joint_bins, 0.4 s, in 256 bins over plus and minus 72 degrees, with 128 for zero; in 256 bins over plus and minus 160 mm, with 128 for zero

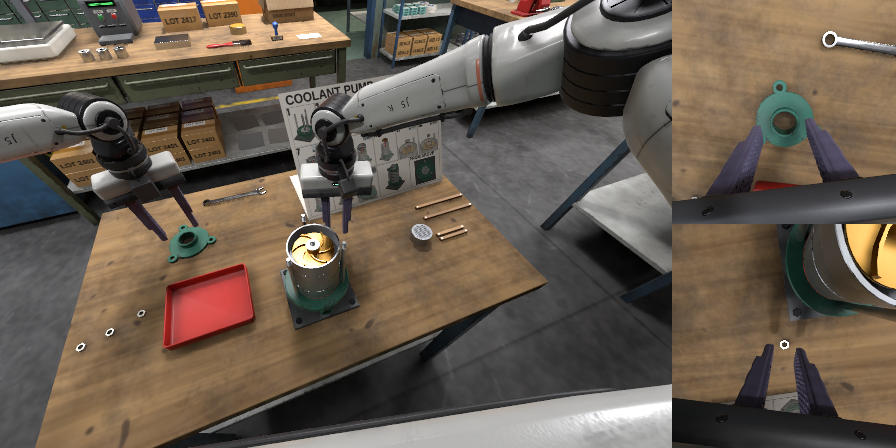R joints 107 8 -128 77 -63 62 60, 512 -55 56, 0 -1 -100, 6 100 -1, 27. L joints 96 42 -110 76 -81 76 -120, 549 302 63, 0 0 -100, 49 -87 0, 56. Torso joints 348. Base. Head -7 50. Camera 146 -9 512, 63 -8 -77, -12 -99 0

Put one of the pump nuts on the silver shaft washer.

121 128 129 126 122 126 130 55 128 128 128 128 128 128 128 112 128 128 128 128 128 128
